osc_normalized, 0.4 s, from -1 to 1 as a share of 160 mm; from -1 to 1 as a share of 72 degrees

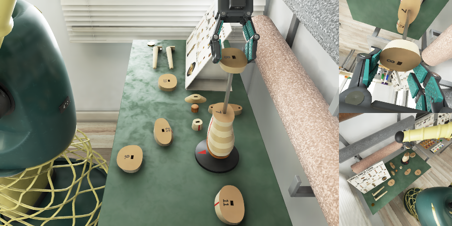R 698 -7 366, 16 -66 -73, 97 23 0, 65. Base. Camera 678 -607 698, -16 73 -66, 98 22 1

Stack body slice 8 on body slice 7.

[0.004, -0.003, -0.037, 0.000, 0.000, 0.000, 0.11, 0.000, 0.000, 0.000]
